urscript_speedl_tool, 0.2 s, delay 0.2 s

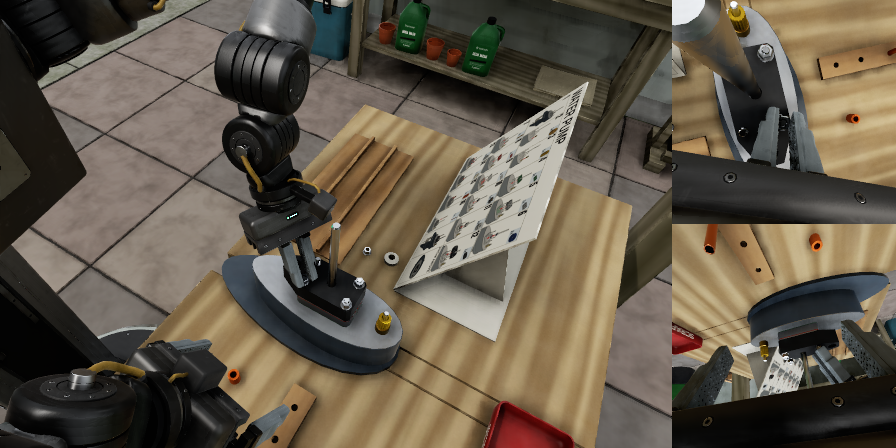R -85 476 158, 35 81 47, -80 0 60, 110. L -20 520 328, 25 90 -36, -82 0 -57, 12. Base. Camera 1468, 4 77 63, 100 -5 0

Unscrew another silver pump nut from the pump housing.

speedl(in_tool([0.000, 0.000, 0.000, 0.00, 0.00, 0.00]), a=5) # right
rq_move(0) # right
speedl(in_tool([0.001, 0.001, 0.000, 0.34, 0.00, -0.67]), a=5) # left
rq_move(255) # left
set_base([0.000, 0.000, 0.00])
